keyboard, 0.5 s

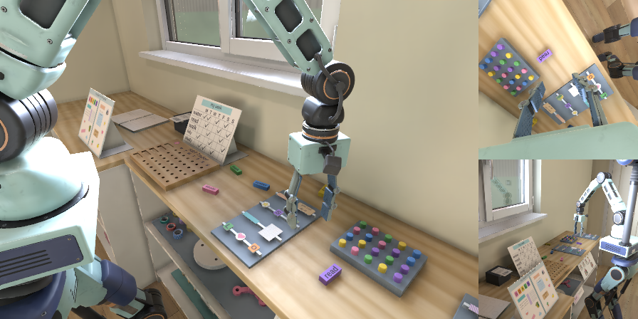R 142 383 457, 0 100 0, -96 0 -28, 69. Base. Camera 1281, -1 48 88, 100 2 0

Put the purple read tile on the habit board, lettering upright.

> d48 f43 s48 q18
